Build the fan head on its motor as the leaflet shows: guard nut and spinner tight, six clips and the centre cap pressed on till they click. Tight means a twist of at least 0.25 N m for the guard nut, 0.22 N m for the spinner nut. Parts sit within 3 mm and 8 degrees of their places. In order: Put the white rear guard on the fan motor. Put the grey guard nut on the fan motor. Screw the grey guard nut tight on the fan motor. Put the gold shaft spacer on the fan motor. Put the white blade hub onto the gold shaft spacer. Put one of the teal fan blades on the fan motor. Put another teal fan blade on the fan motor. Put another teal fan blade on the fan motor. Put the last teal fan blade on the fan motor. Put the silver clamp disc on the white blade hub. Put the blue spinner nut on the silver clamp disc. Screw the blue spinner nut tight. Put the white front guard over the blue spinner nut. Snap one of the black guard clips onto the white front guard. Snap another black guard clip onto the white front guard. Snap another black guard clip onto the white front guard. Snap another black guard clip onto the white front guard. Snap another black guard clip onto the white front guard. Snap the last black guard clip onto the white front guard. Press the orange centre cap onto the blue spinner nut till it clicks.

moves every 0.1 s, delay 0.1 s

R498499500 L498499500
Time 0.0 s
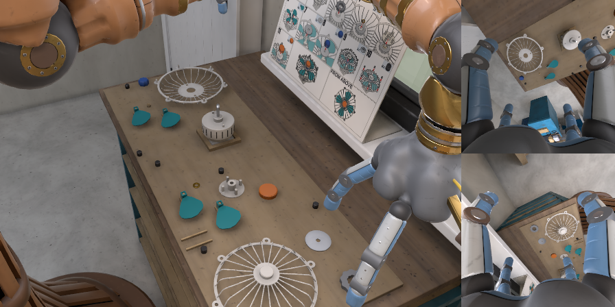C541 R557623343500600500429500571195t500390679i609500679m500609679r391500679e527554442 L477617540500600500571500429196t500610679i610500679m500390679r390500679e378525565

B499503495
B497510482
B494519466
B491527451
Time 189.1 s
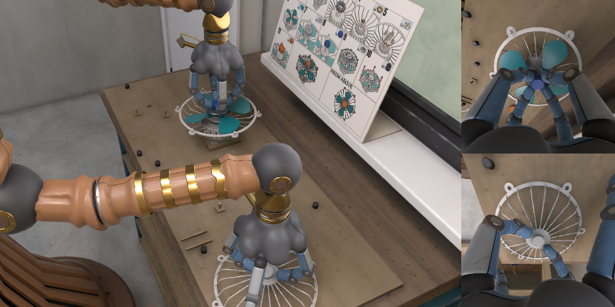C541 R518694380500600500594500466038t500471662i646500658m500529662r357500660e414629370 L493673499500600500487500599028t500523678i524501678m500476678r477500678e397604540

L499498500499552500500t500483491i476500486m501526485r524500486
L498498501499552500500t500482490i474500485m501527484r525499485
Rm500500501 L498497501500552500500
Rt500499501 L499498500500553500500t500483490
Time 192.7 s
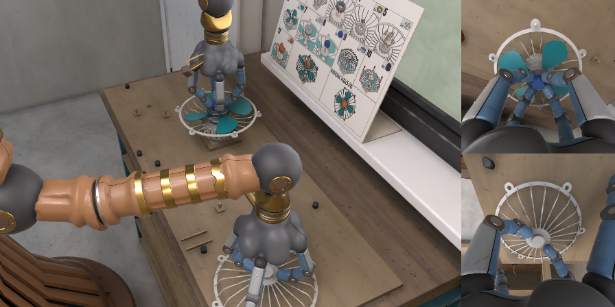C541 R518693380500600500594500466038t500471663i646500658m500529663r357500660e414629370 L493673499500600500400500491027t500523678i524499678m497477678r477503678e426551560

L499497500500514500500
Rt500499501 L499497500500512500500i475508484m510527483r524490485
hold
Li474509484r524489485
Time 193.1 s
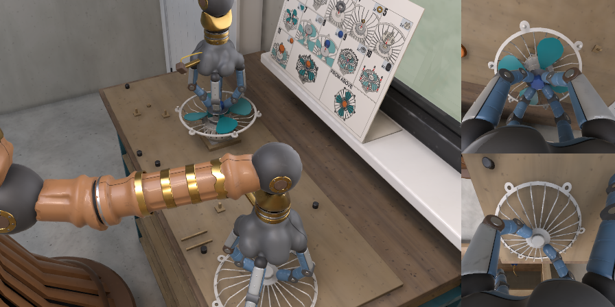C541 R518693380500600500594500466038t500471663i646500658m500529663r357500660e414629370 L493673499500600500400500508027t500523678i524499678m498476678r477503678e426550560

hold
Li474510484m511527483r523488486
Lt500490495i485504492m504516492r514496493
Lt500499499i498500499m500502499r501500499
Lt500501500i501499500m500499500r499502500
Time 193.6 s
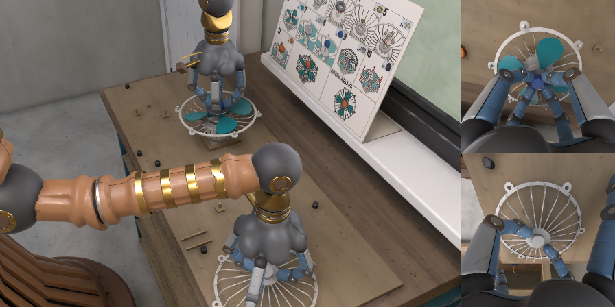C541 R518693380500600500594500466038t500471663i646500658m500529663r357500660e414629371 L493673499500600500400500508028t500523678i524499678m498477678r477500678e426550560

Lt500501500i501500500m501498500r499501500
L499498500500497500500t500501500i502500500m501498500r499501500
Rm499502501 L499498500500487500500t500502499i502500499m501498499r498501499
L498499500500474500500t500509500i508501500m501492500r491500500
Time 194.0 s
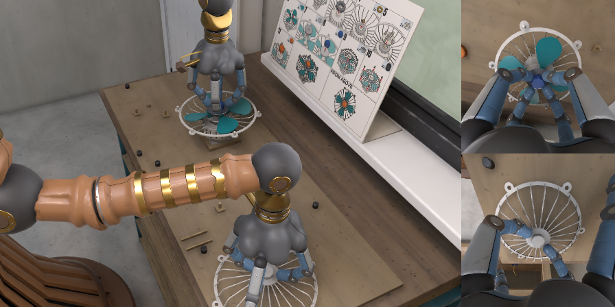C541 R518693380500600500594500466038t500471663i646500658m500529663r357500660e414629371 L493672499500600500400500506032t500526678i527499679m498474679r475502678e426550560

L498499500500463500500t500514500i513501500m501486500r485498500e494512501
L499499499500456500500t500518501i518501501m502482501r481498501
Rt500499501 L499499499500453499500t500516501i517501501m501482501r482498501
L499499500500455499500e492516500
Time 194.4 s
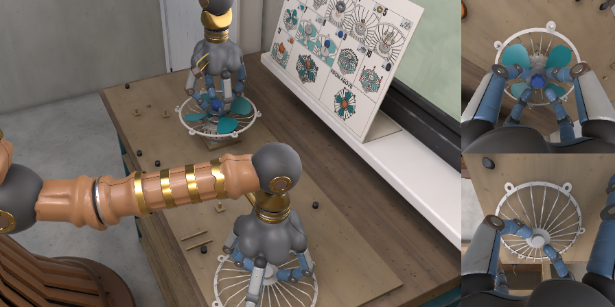C541 R518693380500600500594500466038t500471663i646500658m500529663r357500660e414629370 L493672499500600500410500456058t500539678i538500678m499462678r463501678e424554561

L499499500500461500500t500505500i506500500
L499502501500469500500
L499508500501482500500
Rm500501501 L499513499501493500500
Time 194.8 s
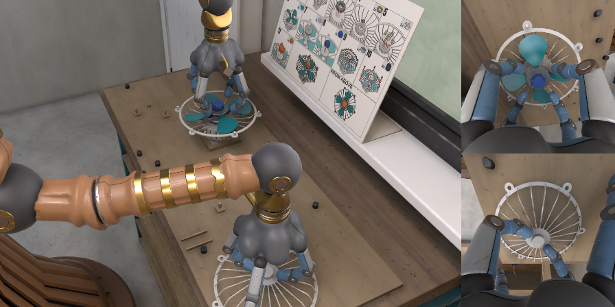C541 R518693380500600500594500466038t500471663i646500658m500529663r357500660e414629370 L493672499500600500451500413080t500550679i549500679m500450679r451500679e421559561

L498515499500497500500
L499513500500497499500
L499507500500495499500
L499501500500493500500
